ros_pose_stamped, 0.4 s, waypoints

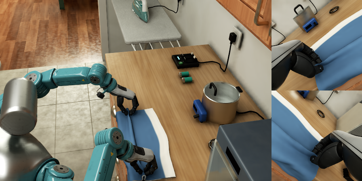R 372 -464 931, 3 -2 -100, 71 -70 3, 4, tips 16 39 122, 21 58 124, 4 59 124. L 599 -239 931, -5 -14 -99, -71 70 -6, 4, tips 16 -39 122, 21 -57 124, 5 -60 124. Camera -229 -841 1806, 66 45 -59, 56 -83 0
right_pose: {position: {x: 0.3720, y: -0.4635, z: 0.9313}, orientation: {x: 0.923, y: 0.384, z: 0.008, w: 0.015}}
right_gripper: {position: 0.0042}
right_thumb: {thumb_x: 0.0158, thumb_y: 0.0391, thumb_z: 0.1224}
right_index: {index_x: 0.0209, index_y: 0.0579, index_z: 0.1242}
right_middle: {middle_x: 0.0042, middle_y: 0.0586, middle_z: 0.1243}
left_pose: {position: {x: 0.5990, y: -0.2390, z: 0.9309}, orientation: {x: 0.382, y: -0.921, z: 0.056, w: 0.053}}
left_gripper: {position: 0.0041}
left_thumb: {thumb_x: 0.0163, thumb_y: -0.0395, thumb_z: 0.1224}
left_index: {index_x: 0.0211, index_y: -0.0575, index_z: 0.1242}
left_middle: {middle_x: 0.0046, middle_y: -0.0596, middle_z: 0.1238}

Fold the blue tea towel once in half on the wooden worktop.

right_pose: {position: {x: 0.3678, y: -0.4582, z: 0.9709}, orientation: {x: 0.923, y: 0.385, z: 0.007, w: 0.008}}
right_gripper: {position: 0.0000}
right_thumb: {thumb_x: 0.0167, thumb_y: 0.0458, thumb_z: 0.1202}
right_index: {index_x: 0.0209, index_y: 0.0518, index_z: 0.1222}
right_middle: {middle_x: 0.0042, middle_y: 0.0569, middle_z: 0.1241}
left_pose: {position: {x: 0.5931, y: -0.2339, z: 0.9699}, orientation: {x: 0.376, y: -0.919, z: 0.111, w: 0.040}}
left_gripper: {position: 0.0000}
left_thumb: {thumb_x: 0.0162, thumb_y: -0.0456, thumb_z: 0.1204}
left_index: {index_x: 0.0207, index_y: -0.0517, index_z: 0.1223}
left_middle: {middle_x: 0.0045, middle_y: -0.0588, middle_z: 0.1237}
